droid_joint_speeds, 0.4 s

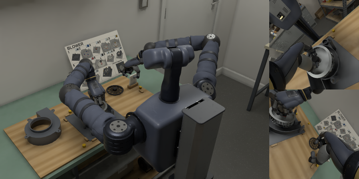R joints 124 54 -125 110 94 -43 21, 543 -196 184, 0 0 -100, 83 56 0, 18, tips 17 23 106, 17 70 108, 6 43 74, -10 40 66, -21 39 60. L joints 91 7 -98 53 123 -110 -132, 526 55 112, 0 0 -100, 100 -2 0, 24, tips 15 -26 124, 23 -66 125, 6 -65 125, -11 -43 56, -22 -42 50. Torso joints 630. Base. Camera -538 649 1050, 64 -52 -57, -62 -79 2

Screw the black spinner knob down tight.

[0.00, 0.00, 0.00, 0.00, 0.00, 0.00, 0.00, 0.80, 0.000, 0.000, 0.000, 0.000, 0.000, 0.000, 0.000, 0.000, 0.000, 0.000, 0.000, 0.000, 0.000, 0.000, 0.000, 0.00, 0.42, 0.05, 0.40, 0.30, 0.71, 1.15, 0.52, -0.001, 0.028, 0.000, 0.000, -0.028, 0.000, 0.000, -0.030, 0.000, 0.001, 0.006, 0.016, 0.001, 0.005, 0.013, 0.000, 0.000, 0.000, 0.000]
